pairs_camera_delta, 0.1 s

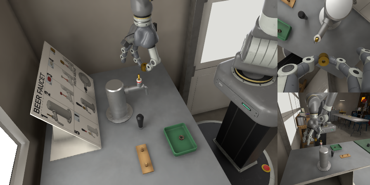R 23 -111 789, 5 71 70, -70 -48 53, 22, tips 0 -24 174, 30 94 176, 0 21 177, -30 95 176. Camera 678, -6 -71 -70

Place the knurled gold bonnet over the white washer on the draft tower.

position x=-13 y=-7 z=-39 rotation rx=-0.5 ry=-3.1 rz=-4.0 grip=-15 thumb thumb_x=+0 thumb_y=+30 thumb_z=-14 index index_x=+0 index_y=+0 index_z=+0 middle middle_x=+0 middle_y=-47 middle_z=-28 ring ring_x=+0 ring_y=+0 ring_z=+0
